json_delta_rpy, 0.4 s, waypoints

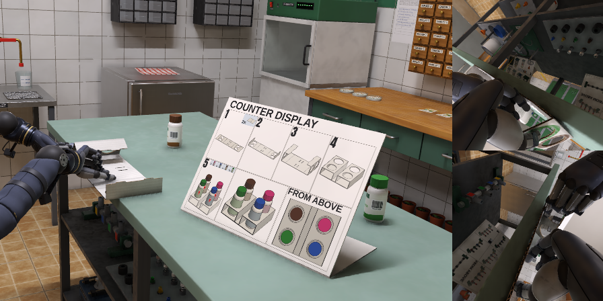R 529 -27 12, 92 4 -39, -5 100 -1, 19, tips 15 23 124, 15 71 125, 6 43 74, -10 40 66, -21 39 59. L 486 119 28, 99 7 -11, -1 86 50, 20, tips 14 -23 124, 15 -73 126, 6 -43 74, -10 -40 66, -22 -39 59. Base. Camera 139 -1373 510, 47 83 -29, 88 -47 6

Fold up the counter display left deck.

{"right": {"position": {"x": -0.9, "y": -1.3, "z": 5.2}, "rotation": {"roll": -0.6, "pitch": 0.7, "yaw": -0.1}, "grip": 0.21, "thumb": {"thumb_x": 3.0, "thumb_y": 0.1, "thumb_z": -1.0}, "index": {"index_x": 1.6, "index_y": 0.5, "index_z": 0.3}, "middle": {"middle_x": -0.1, "middle_y": 0.1, "middle_z": -0.7}, "ring": {"ring_x": 0.0, "ring_y": 0.1, "ring_z": 0.3}, "little": {"little_x": -0.1, "little_y": 0.0, "little_z": -0.5}}, "left": {"position": {"x": -0.1, "y": 40.6, "z": -6.2}, "rotation": {"roll": -12.4, "pitch": -0.9, "yaw": 0.0}, "grip": 0.18, "thumb": {"thumb_x": 0.7, "thumb_y": -0.6, "thumb_z": -0.1}, "index": {"index_x": 0.6, "index_y": 2.1, "index_z": 0.0}, "middle": {"middle_x": 0.0, "middle_y": 0.0, "middle_z": 0.1}, "ring": {"ring_x": 0.0, "ring_y": -0.1, "ring_z": 0.6}, "little": {"little_x": 0.9, "little_y": 0.0, "little_z": -0.3}}}
